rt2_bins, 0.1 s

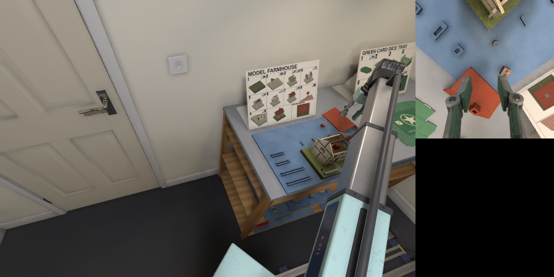R 923 49 995, -4 3 -100, -25 97 4, 39. Base. Camera 17 215 1590, 51 38 -77, 59 -81 0

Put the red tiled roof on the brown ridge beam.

0 149 128 122 130 129 154 148 128 128 128
